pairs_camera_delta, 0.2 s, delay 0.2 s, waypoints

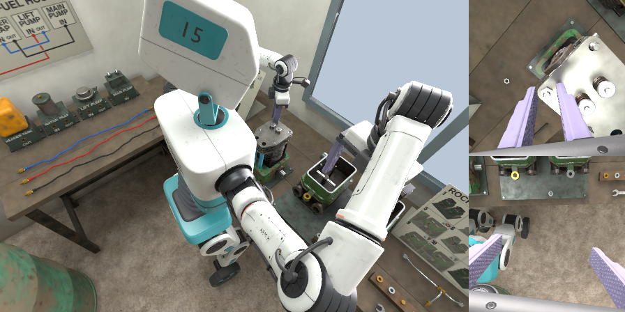R 267 79 561, -1 58 81, 49 71 -51, 128. L 177 -164 1045, -1 58 81, 2 81 -58, 28. Base. Camera 1036, 1 -58 -81

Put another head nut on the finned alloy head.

R: position x=+0 y=+0 z=+0 | L: position x=-3 y=-16 z=-15 rotation rx=+0.0 ry=-0.2 rz=-0.3 | base forward=+0 left=+0 turn_left=+0.0
